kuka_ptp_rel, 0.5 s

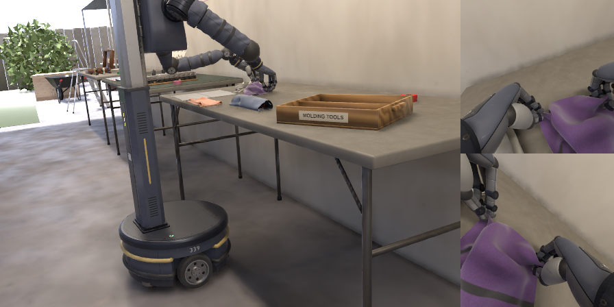R joints 51 13 -75 82 16 -70 71, 588 13 821, 4 4 -100, 100 1 4, 0, tips 15 43 122, 21 57 125, 4 55 124, -12 53 122, -28 55 109. L joints 24 28 -28 92 34 -53 34, 611 163 850, 10 -38 -92, -99 -1 -10, 0, tips 13 -40 125, 20 -53 126, 4 -52 126, -12 -47 122, -28 -49 109. Torso joints 736. Base. Camera -622 -1959 1086, 43 87 -25, 89 -46 -8

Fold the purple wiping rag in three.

R: PTP_REL {A1 0.96, A2 5.82, A3 1.96, A4 10.46, A5 -2.47, A6 -2.71, A7 1.20}
R: SET_thumb({thumb_x 0.0, thumb_y 1.5, thumb_z 0.3})
R: SET_index({index_x -0.1, index_y -2.6, index_z 0.0})
R: SET_middle({middle_x 0.0, middle_y -1.2, middle_z -0.7})
R: SET_ring({ring_x 0.0, ring_y -1.2, ring_z 0.0})
R: SET_little({little_x 0.8, little_y -1.5, little_z 0.0})
L: PTP_REL {A1 0.53, A2 0.04, A3 -0.88, A4 9.67, A5 -9.82, A6 -5.65, A7 5.90}
